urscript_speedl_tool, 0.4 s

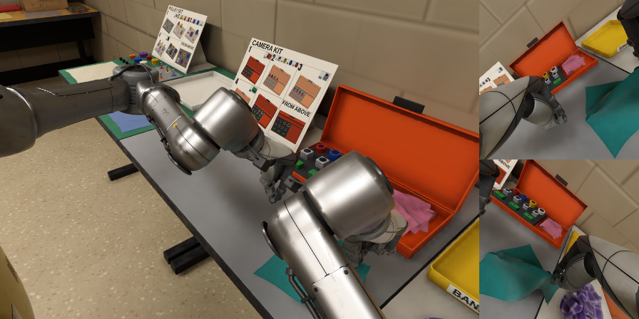R 197 439 361, 0 100 0, 79 0 61, 0, tips 17 40 134, 18 54 135, 7 48 67, -12 47 60. L 73 437 519, 0 100 0, -79 1 -61, 0, tips 17 -44 135, 18 -57 136, 7 -47 74, -11 -44 65. Base. Camera 585, 0 56 83, 100 0 0

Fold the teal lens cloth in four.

speedl(in_tool([0.002, -0.004, -0.010, 0.00, 0.00, 0.00]), a=5) # right
rq_move(254) # right
set_thumb([0.000, 0.000, 0.000]) # right
set_index([0.000, 0.000, 0.000]) # right
set_middle([0.000, 0.000, 0.000]) # right
set_ring([0.000, 0.000, 0.000]) # right
speedl(in_tool([0.002, 0.002, -0.008, 0.00, 0.00, 0.00]), a=5) # left
rq_move(255) # left
set_thumb([0.015, -0.098, -0.055]) # left
set_index([0.022, 0.099, -0.061]) # left
set_middle([0.000, 0.000, -0.008]) # left
set_ring([0.000, 0.000, -0.007]) # left
set_base([0.000, 0.000, 0.000])
